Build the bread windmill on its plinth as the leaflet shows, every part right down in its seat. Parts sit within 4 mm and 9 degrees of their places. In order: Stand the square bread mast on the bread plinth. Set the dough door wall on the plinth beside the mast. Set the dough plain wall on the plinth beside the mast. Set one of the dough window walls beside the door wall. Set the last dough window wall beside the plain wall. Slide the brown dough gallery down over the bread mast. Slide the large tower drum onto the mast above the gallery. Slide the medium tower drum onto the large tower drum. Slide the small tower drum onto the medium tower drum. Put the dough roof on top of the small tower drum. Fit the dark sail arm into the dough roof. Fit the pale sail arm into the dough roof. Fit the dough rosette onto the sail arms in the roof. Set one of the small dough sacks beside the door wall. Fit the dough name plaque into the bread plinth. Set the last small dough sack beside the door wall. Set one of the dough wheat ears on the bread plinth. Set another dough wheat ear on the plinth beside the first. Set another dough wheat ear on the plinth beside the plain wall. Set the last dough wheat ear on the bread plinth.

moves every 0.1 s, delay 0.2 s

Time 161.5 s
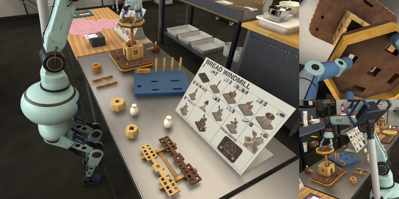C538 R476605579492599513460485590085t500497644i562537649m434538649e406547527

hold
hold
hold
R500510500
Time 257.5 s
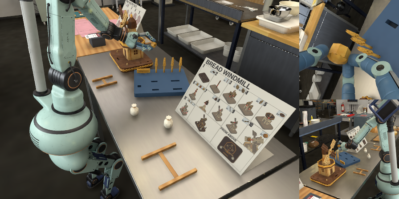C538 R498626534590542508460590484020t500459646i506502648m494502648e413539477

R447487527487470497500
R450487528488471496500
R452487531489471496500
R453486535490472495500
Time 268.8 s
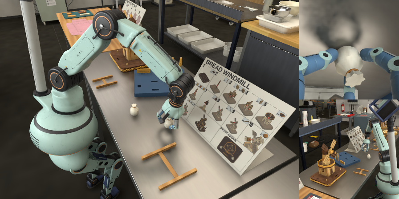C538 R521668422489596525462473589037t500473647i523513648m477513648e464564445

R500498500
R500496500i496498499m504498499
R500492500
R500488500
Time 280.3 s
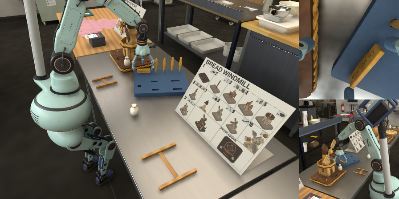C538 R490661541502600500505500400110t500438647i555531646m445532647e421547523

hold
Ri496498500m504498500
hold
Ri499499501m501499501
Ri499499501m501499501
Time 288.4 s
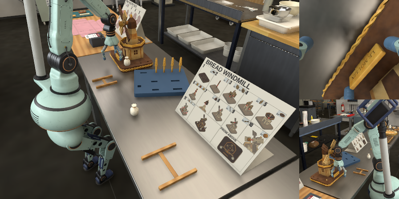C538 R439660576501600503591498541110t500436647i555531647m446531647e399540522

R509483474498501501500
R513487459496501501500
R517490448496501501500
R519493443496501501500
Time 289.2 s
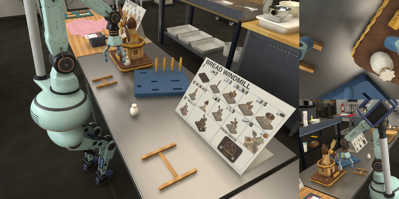C538 R448650546500600496592502539111t500436647i555531646m445531647e388537512

R520501439495500500500
R520502441495501500500
R520502441495501500500
R520502440496501500500
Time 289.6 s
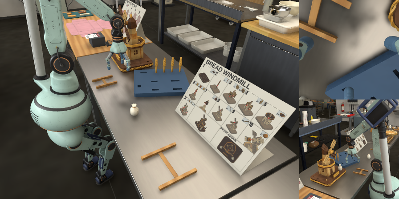C538 R457650520499600492592504538111t500436647i555531646m445531647e387537514

R519503439496501501500
R520504439495501501500
R520504440495501500500
R519504441495501500500
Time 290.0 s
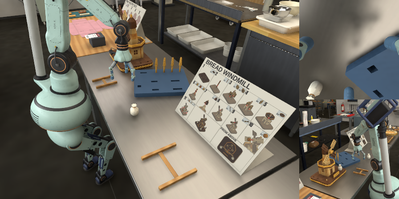C538 R465651494498599487593507536111t500436647i555531646m445531647e397538515

R519504442495501500500
R518504444495500500500
R516504451495500500500
R514504457495501500500
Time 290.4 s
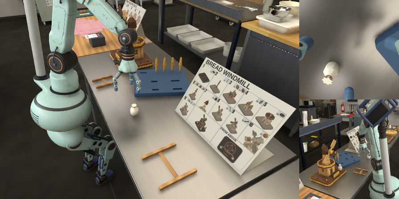C538 R473653468497598482593509534111t500436647i555531646m445531647e411541509

R512503466496501500500
R509503475496500500500
R505502487497500500500
hold
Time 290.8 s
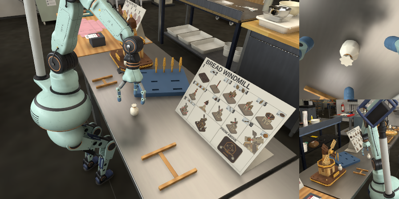C538 R479654449496597477594512533111t500436647i555531646m445531647e421545501

hold
R500500500
Rt500513500i490495500m509495500
Rt500518501i486492501m514492501
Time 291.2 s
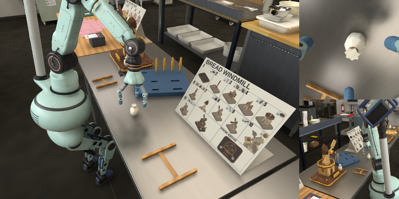C538 R480654446496597475594513533111t500436647i555531646m445531647e422545500

Rt500516500i486492500m513493500
Ri491495500m509495500
hold
hold
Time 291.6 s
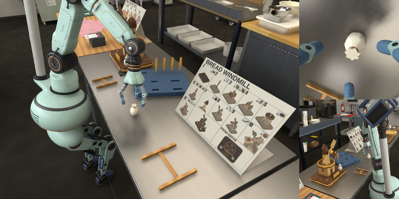C538 R480654445496597475594513533083t500452647i544525647m456525647e422545500

hold
hold
Rm501500499
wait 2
R500510500t500505500i496498500m504497500
R500519500
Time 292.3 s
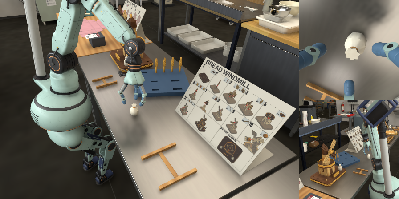C538 R480654445496597475594513533074t500455647i539523647m461523646e422545500

R500521499t500505500i496498500m504497500
R500519500t500505500i495497500m504498500
R500517501t500505500m504498500
R500513500t500505500i495497500m504498500
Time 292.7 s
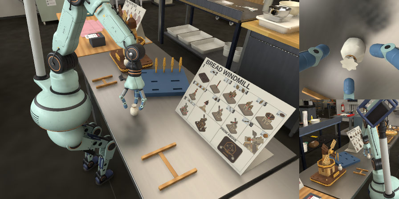C538 R480662445495597475594513533065t500460647i536521647m465520646e425547499

R500510500t500506500i495497500m504498500
R500507500t500506500i495497500m504498500
Rt500506500i495497500m504498500
Rt500506500i495497500m504498500
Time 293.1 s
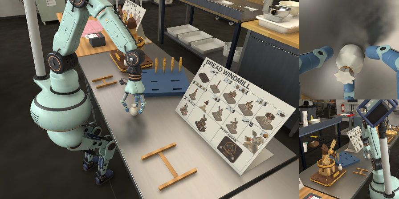C538 R480667445496597475594513533052t500467647i530517647m470518646e429549497

Rt500506500i495497500m504498500
Rt500505500i495497500m504498500
Rt500505500i495497500m504497500
Rt500501499i499500499m504497500
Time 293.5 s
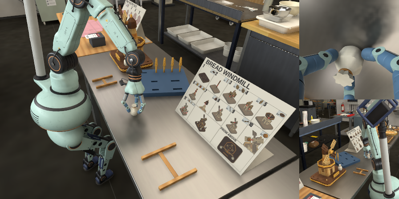C538 R480668445496597475594513533040t500474647i525514647m474515646e429549497

Rt500502499i498499499m500499500
Rt500504499i495497498m503498499
R500499500t500505499
R500496500t500504499
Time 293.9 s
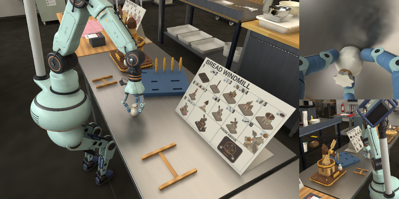C538 R480668445496597475594513533037t500475647i524514647m476514647e429549497

R500491500i496496499
R500488500m504499499
R500487500
R500488500
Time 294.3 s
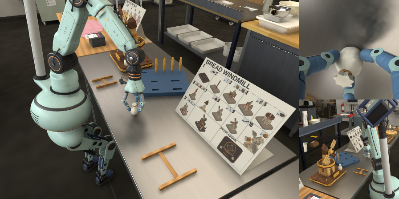C538 R480665445496597475594513533036t500476647i523514647m476514647e428548498

R500493500
R500498500500500501500
hold
hold
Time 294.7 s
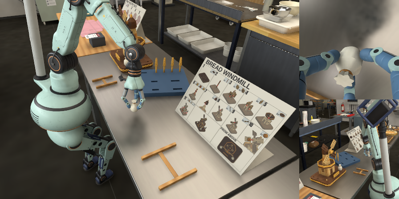C538 R480661445496597475594513533035t500477647i523513647m477514647e426547499

R499497514500495500500
R497494530500489500500
R490493543500488500500
R483494549501489500500i495498498m503497498
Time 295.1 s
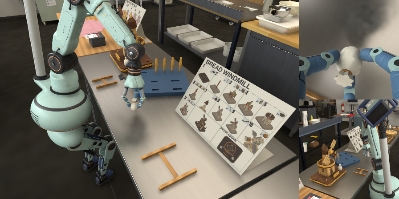C538 R480660450496597475592513538035t500477647i523513647m477514647e425547500

R479494553501489500500
R477494554501490500500
R476495554501491500500
R476495553502491500500
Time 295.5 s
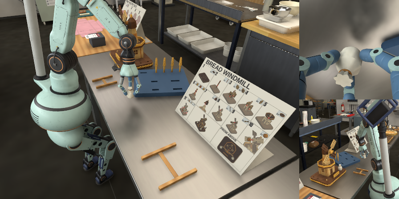C538 R473658472501597474584513553035t500477647i522513647m477513646e412542510

R475495554502491500500
R475495554501491500500i497497499m503499500
R475496554501491501500
R475496555502491501500
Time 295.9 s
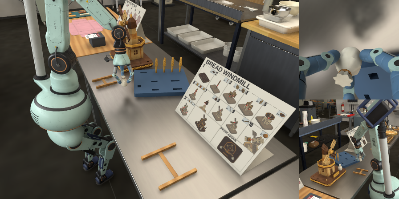C538 R462655495505597475576512564034t500477647i522513647m477513646e395538515

R476496554502492501500
R477496551501493500500
R478496551501492500500
R478497551502492501500
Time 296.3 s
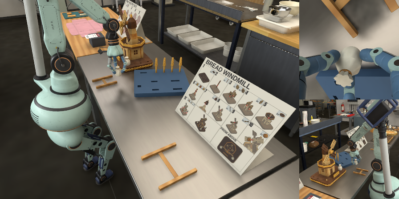C538 R451654518508597476567513574035t500477647i523513647m477514647e384537512

R478497553502492501500
R478497555502492501500
R478497556501492501500
R478497556501492501500
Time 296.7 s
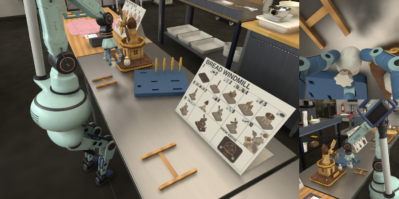C538 R442652541512597478557512581035t500477647i523513647m477514647e385537508

R479497558501491501500
R481497557501491501500
R482498558501491501500
R484499557502491501500
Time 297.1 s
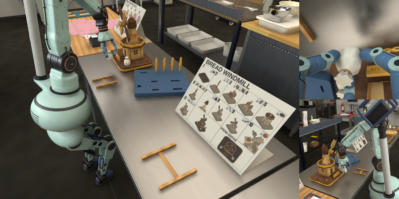C538 R433651565514597479546512588035t500477647i523513647m477514647e393538514

R488499559502490501500
R493500559501489500500
R503502555501488500500
R514504547501489500500
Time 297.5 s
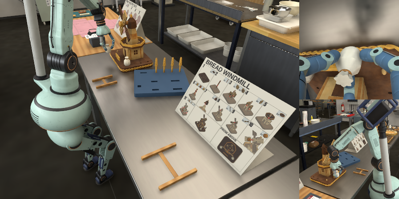C538 R427650590516597482532512594035t500477647i523513647m477514647e398541529

R525506530501491500500
R531507514501493500500
R526508503501495500500
R517509499
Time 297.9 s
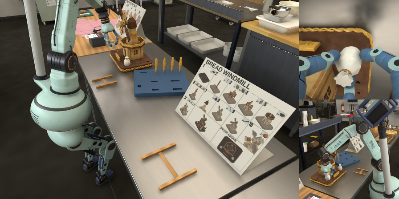C538 R434652607519597485518512598035t500477647i523513647m477514647e402547543

R507506499
hold
hold
R500500500
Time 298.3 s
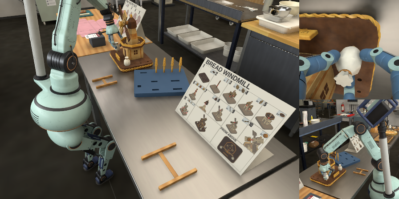C538 R440655607519597486514511598035t500477647i523513647m477514647e404549545

hold
R500502500500499499500
R500504500
R500504500
R500503500
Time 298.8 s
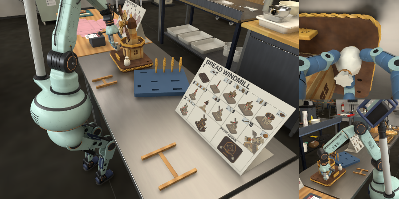C538 R440656607520597486514511598035t500477647i523513647m477514647e404549545

R500503500
R500504500
R500506500
R500506500i496498498m503498498
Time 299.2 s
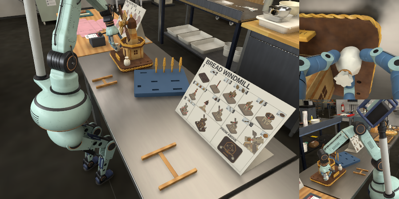C538 R440657607520597487514511598035t500477647i523513647m477514647e405549546

R500504500
R500503500
hold
hold
